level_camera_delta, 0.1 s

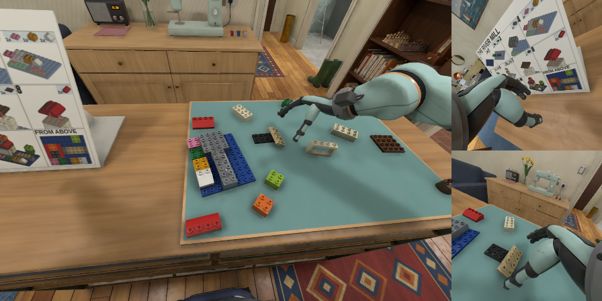R 181 283 329, -50 86 -9, -16 1 99, 81, tips 13 -10 103, 17 89 104, 3 89 105. L -356 192 137, 0 100 0, 74 0 -67, 44, tips 12 -11 104, 18 -67 105, 3 -67 105. Base. Head -9 32. Camera 344, 4 77 64, 100 -5 0

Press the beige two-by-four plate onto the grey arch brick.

Rt500500500i500500500m500501500 L500500500500500500501t500500500i500500500m500500500
